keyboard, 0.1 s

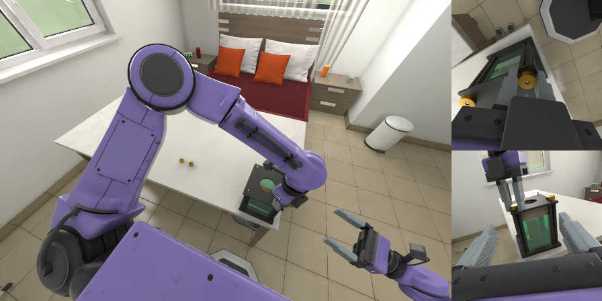R 330 502 115, -77 -4 63, 63 0 77, 94. L 184 508 189, 0 100 0, -86 0 -51, 29. Base. Camera 691, 0 77 63, 100 0 0

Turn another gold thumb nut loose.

L> x3
